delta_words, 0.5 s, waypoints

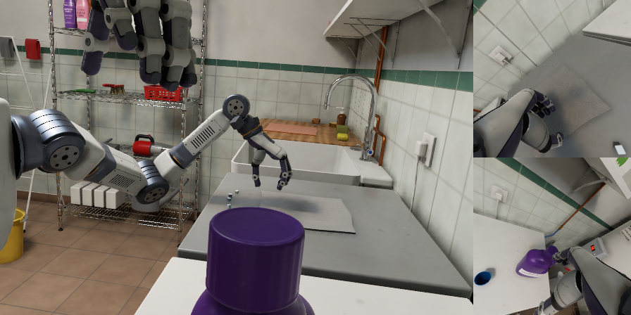R -85 8 315, 0 100 0, 77 0 -63, 96, tips 15 -12 123, 21 106 124, 4 106 125, -13 107 122, -28 104 102. L 108 308 977, 0 100 0, -99 0 17, 44, tips 15 -18 125, 21 -76 125, 4 -76 125, -12 -77 122, -27 -78 109. Base. Camera 1228, 2 24 97, 100 -7 0

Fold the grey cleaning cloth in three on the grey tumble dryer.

R right 0 L left 4 down 55 away 2 tipnear 1 ccw 2 tipright 5 close 1t500500500m500500500r500500500 B500500500
